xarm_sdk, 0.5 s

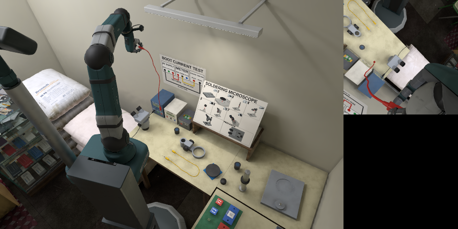R 620 90 1521, 77 -18 -61, -52 35 -78, 1, tips 16 35 125, 16 57 126, 7 45 62. Base. Camera -416 -466 2156, 64 26 -72, 28 -96 -9
arm.set_servo_cartesian([620.4, 90.1, 1521.0, -128.0, 10.3, -111.3])
arm.set_gripper_position(10)
arm.move_thumb(15.6, 34.7, 124.6)
arm.move_index(16.5, 56.9, 125.9)
arm.move_middle(6.7, 44.8, 62.4)
base.move(0.0, 0.0, 0.0)

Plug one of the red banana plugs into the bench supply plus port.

arm.set_servo_cartesian([620.4, 90.5, 1473.7, -128.0, 10.3, -111.3])
arm.set_gripper_position(0)
arm.move_thumb(16.7, 44.7, 121.2)
arm.move_index(17.2, 46.8, 122.0)
arm.move_middle(6.6, 44.8, 62.4)
base.move(-0.1, 0.0, 0.0)
